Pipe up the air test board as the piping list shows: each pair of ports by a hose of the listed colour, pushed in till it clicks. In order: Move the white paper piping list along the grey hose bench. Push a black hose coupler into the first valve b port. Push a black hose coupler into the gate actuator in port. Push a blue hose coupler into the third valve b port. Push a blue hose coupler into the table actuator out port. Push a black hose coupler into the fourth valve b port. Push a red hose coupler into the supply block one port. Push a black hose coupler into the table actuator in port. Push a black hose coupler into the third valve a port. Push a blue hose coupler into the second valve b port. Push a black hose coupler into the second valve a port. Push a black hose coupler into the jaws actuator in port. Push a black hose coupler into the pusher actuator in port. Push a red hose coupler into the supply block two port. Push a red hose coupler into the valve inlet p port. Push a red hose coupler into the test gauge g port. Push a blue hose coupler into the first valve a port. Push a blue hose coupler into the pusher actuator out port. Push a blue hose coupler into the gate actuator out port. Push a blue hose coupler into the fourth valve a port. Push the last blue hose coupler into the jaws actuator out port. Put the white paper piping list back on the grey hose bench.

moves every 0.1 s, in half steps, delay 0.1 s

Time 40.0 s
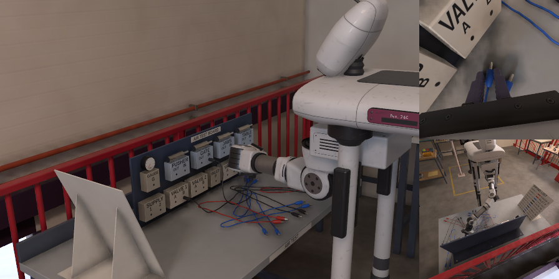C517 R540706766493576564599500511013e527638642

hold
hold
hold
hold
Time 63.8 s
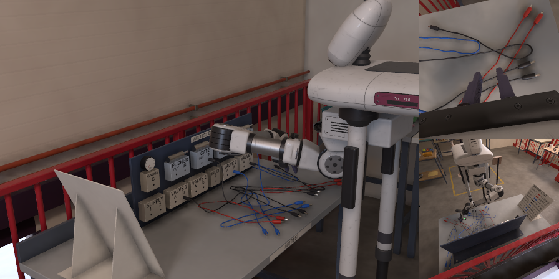C517 R584686733535580549581500441028e511617636

R457508427502558499500
R456508423500562497500
R454506419499564496500
R451508416500562497500
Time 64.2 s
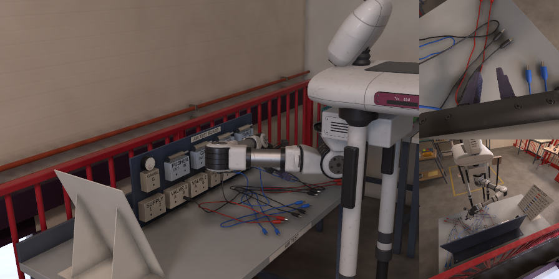C517 R575688716554578530548500412028e507627618

R449508413500560497500
R449508408500560497500
R451510403499560498500
R454512401499558498500
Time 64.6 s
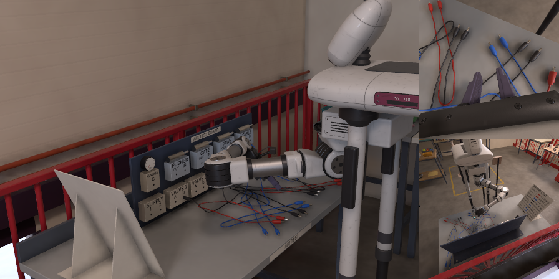C517 R565689697563577504505501400028e507636608

R460514399498554497500
R465516395497550500500
R472516407498538501500
R477512429498524501500
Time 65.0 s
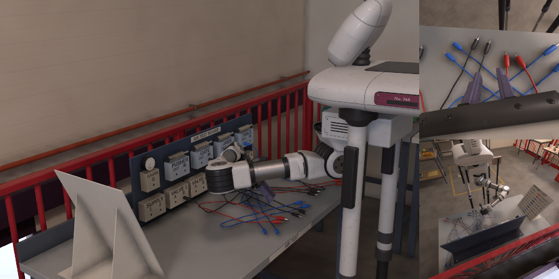C517 R557692675561577480467501406028e507638599

R483506457497514500500
R492504481
hold
R500500500500500500500
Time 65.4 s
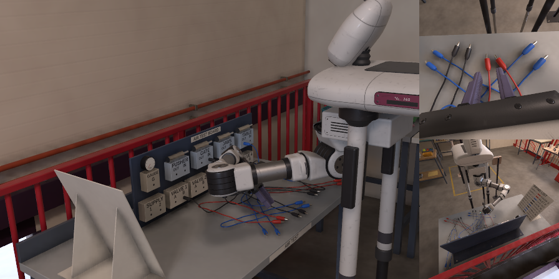C517 R554694667559577474459500409028e508637593

R501500502500500500493
R512514498500502500500
R531534493500508500500
R537546491500510500500
R532544492500508500500
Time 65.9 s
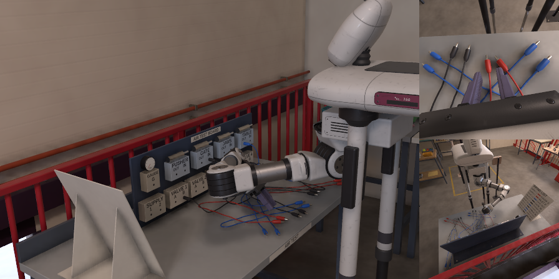C517 R557697666558577472457500410022e508639594

R523536494
R515528493500502500479
R509518495
hold
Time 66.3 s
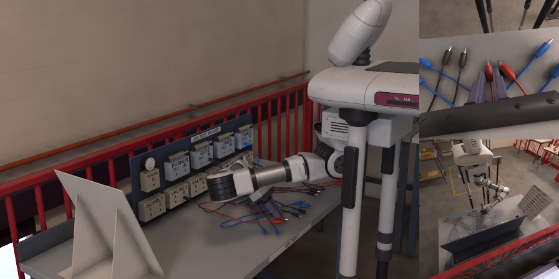C517 R563705665557576470453500411012e509644596

hold
R496484495500494500500
R488460492501488502500
R469442487501470502500
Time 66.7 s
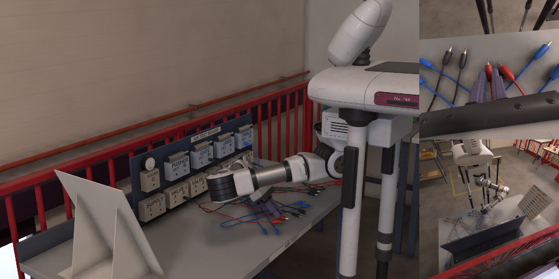C517 R562703664558577472456500410011e509643595

R451440483500452500500
R438446483499440498500
R431456484499436498500e539472395
R428466483502434499500e547478401
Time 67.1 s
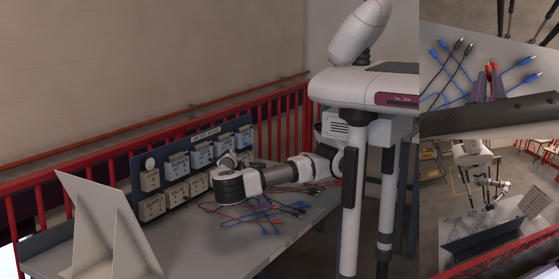C517 R551691661564577495492500400011e513637577

R427474482500434500500e550486409
R427482482500434500500e552486418
R424488482500432500500
R423494480500432500500
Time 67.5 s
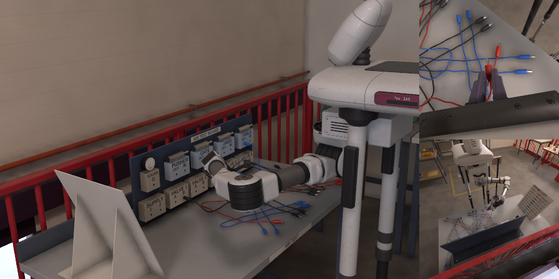C517 R535686657559577526541500409011e524633557

R423500480500432500500
R422502483500432500500
R422502483500432500500
R421500484500432500500
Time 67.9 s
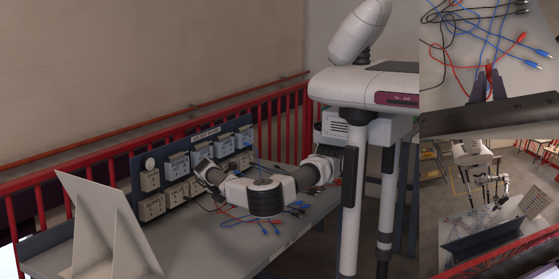C517 R518685652538577552581499441011e535631543

R419500485501430502500
R416502485501430502500
R412504483498432501500
R411506484498432501500
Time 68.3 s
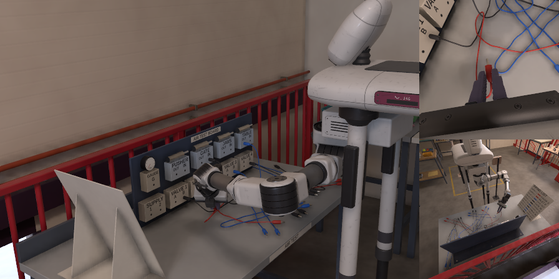C517 R500686649507576564599500489011e543627537

R412508486500432500500e494426515
R413510487500434500500e481410533
R412508489498436501500e470406549
R413508493498440501500e465448546
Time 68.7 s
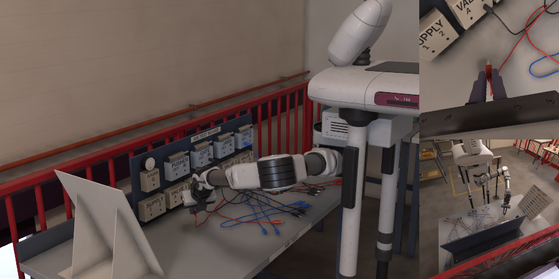C517 R480688646476577559592499539011e542612539

R411510497500442503500e462500536
R410516506500446503500
R413520516498454501500
R429518523498470501500
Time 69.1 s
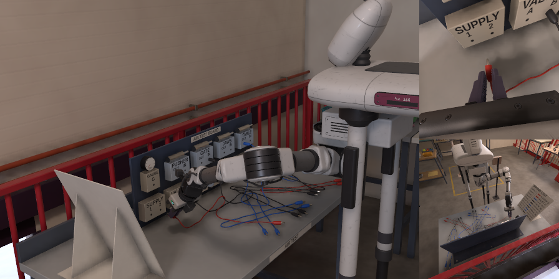C517 R461690646454577545569499572011e534609548

R450514524498486501500
R474510516
R491504507
hold
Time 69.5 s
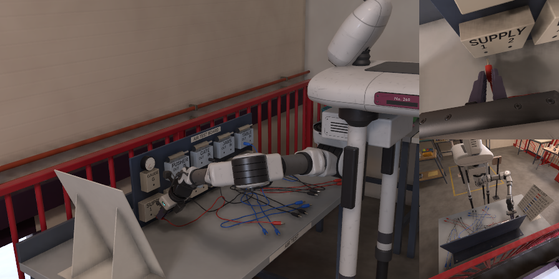C517 R452693650449577539561500579011e526616554

R501500502
hold
hold
R495502504
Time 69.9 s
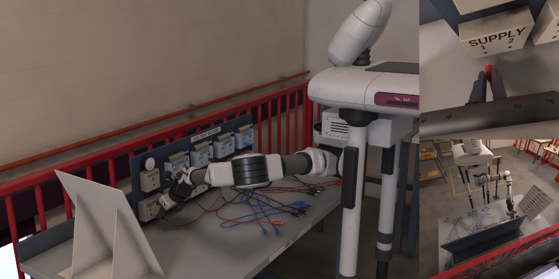C517 R452693650449577539561500579011e526616555

R491504507
R488504510
R488500510
R486500511
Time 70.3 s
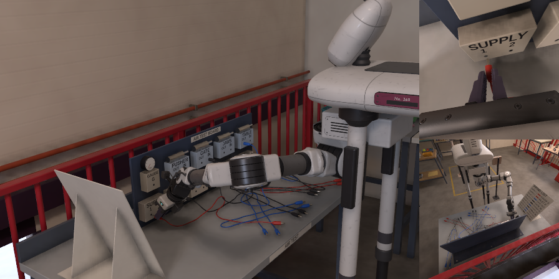C517 R450694652449577539561500579011e525617556

R486500511e488498517
R489500509e493496511
R495500507501502502500
hold
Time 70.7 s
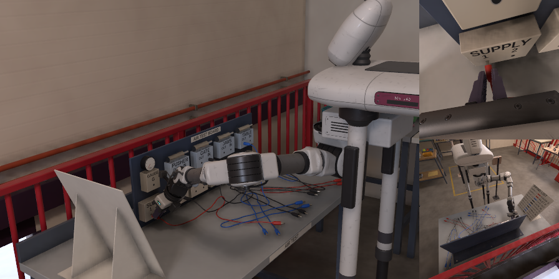C517 R448694653449577539561500579011e523616559

hold
R492500509
R484500515
R479500519
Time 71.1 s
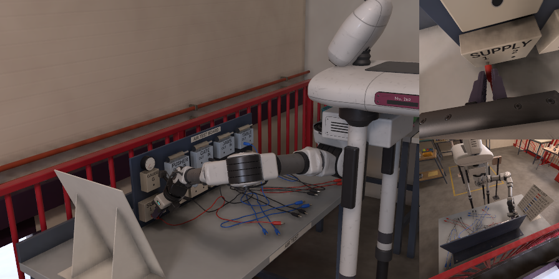C517 R447694653450577539561500579011e523617559

R475498523
R476500522
hold
hold
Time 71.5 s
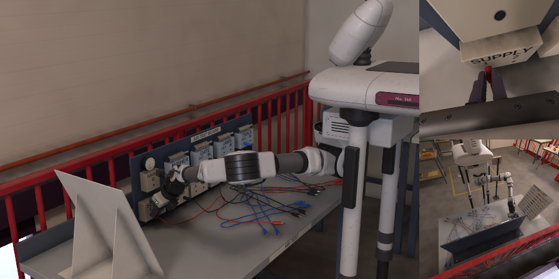C517 R446693655451578538561500579011e521616562

R478502517
R475502520
R475502520
hold
hold
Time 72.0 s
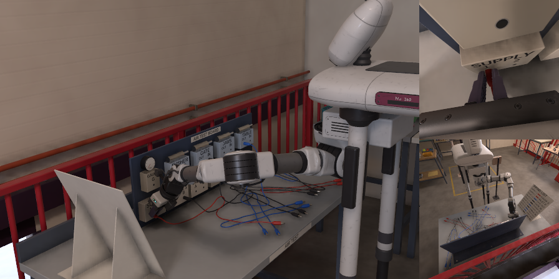C517 R444693656451578538562500579012e520617563

hold
R500500503
R509500495504500505516
R512500493
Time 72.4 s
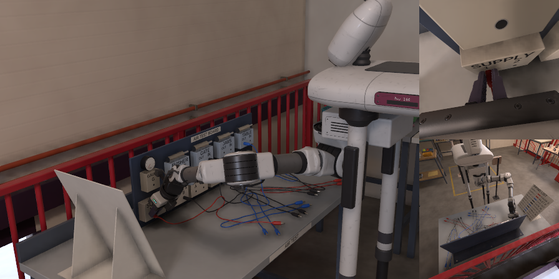C517 R444693656450577539562500579012e521617562

hold
hold
hold
hold
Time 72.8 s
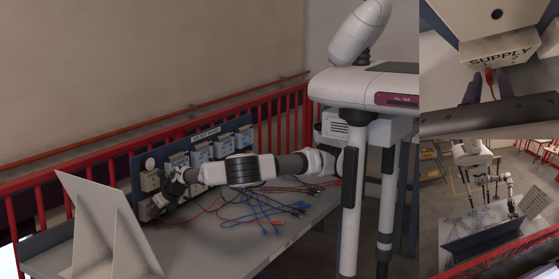C517 R446693655449576540561500579028e522618561

hold
hold
R497504500
R496508501500500500472
hold
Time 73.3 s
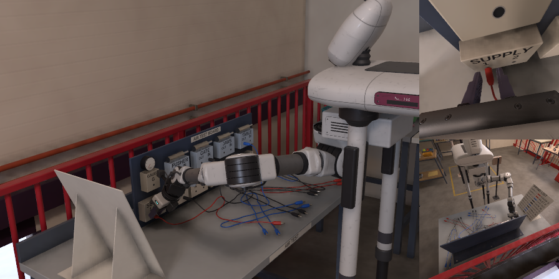C517 R446694655449576540562500579028e522618560

R500502500
hold
hold
hold
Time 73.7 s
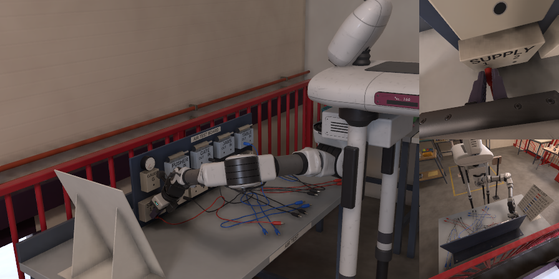C517 R445694655449576540562500579012e522618561

hold
hold
R494500505
R489500509
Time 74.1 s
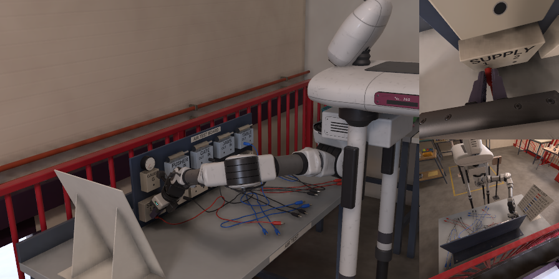C517 R445694655449576540562500579011e522618561

R483500514
R480500516
R480500516
hold
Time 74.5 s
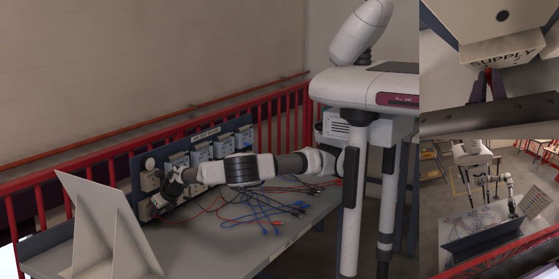C517 R445694655451578539561500579011e521618562

hold
R491500507e500500500
R500500500504502505516
R503500500
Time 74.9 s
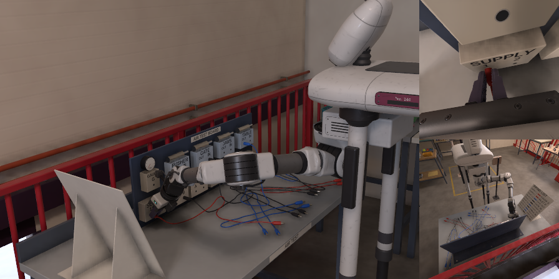C517 R445694655450577539561500579011e521617562

hold
hold
hold
hold
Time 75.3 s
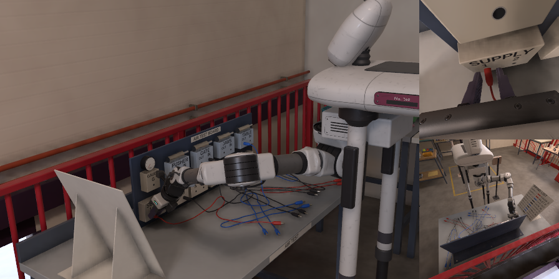C517 R445694656450577540562500579027e521618562

hold
hold
R517478496500504500500
R537458496500510500500
R565452507498522501500
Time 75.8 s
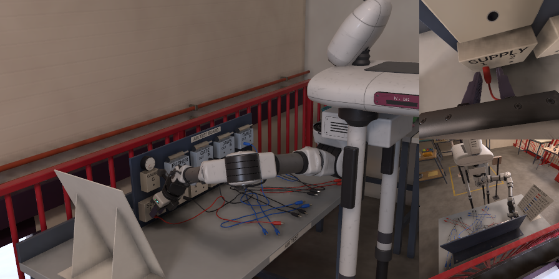C517 R448691655450576541564500577027e522616560

R588462527500536500500
R599478544500544500500
R601490553500548500500
R602498554499550498500
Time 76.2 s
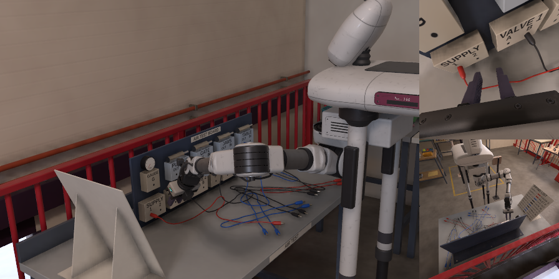C517 R467684662463576553582500557027e527609555

R602500551499552498500
R601504553502556499500
R599508554502556499500
R599508554500556500500
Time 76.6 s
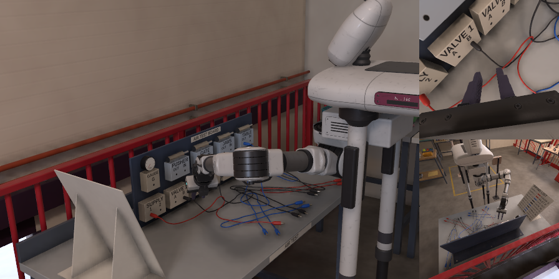C517 R488685673486577563598500521027e527611555

R602508551500558500500
R600510548499558498500
R599510547499558498500
R597512545500560500500
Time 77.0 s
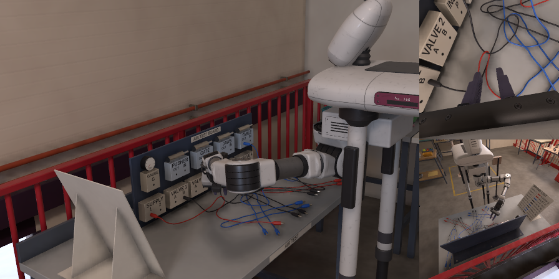C517 R510687684514577562598500478027e522622560

R596512543502560499500
R592510542502558499500
R592510542500558500500
R592510544500560500500
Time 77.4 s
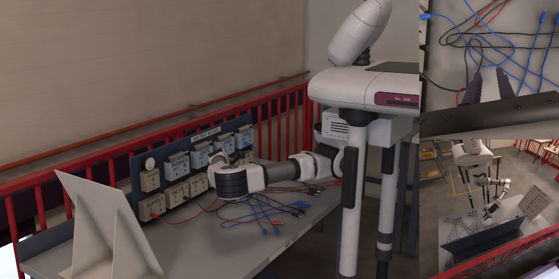C517 R531689693540577551579500438027e515631572

R591510547500558500500
R594510548500558500500
R594508548500556500500
R594508548500556500500
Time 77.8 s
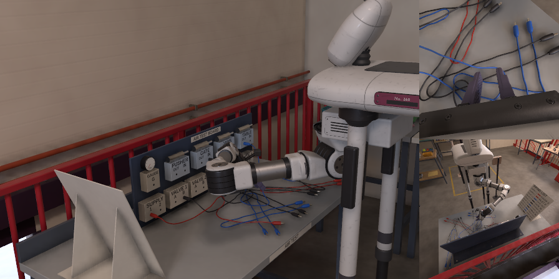C517 R552691704557577529544500410027e508637594

R593508546500554500500
R590506548500554500500
R590506548500552500500
R590506548500550500500
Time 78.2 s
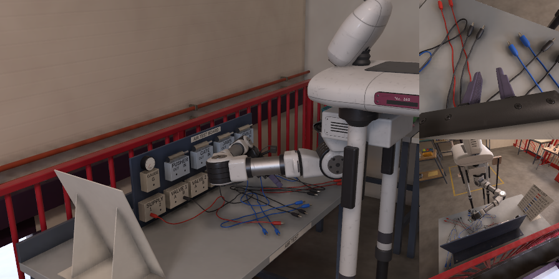C517 R572692714564577503504500400027e508640622

R590506548500548500500
R590506548500544500500
R586506544500538500500
R570506536500526500500
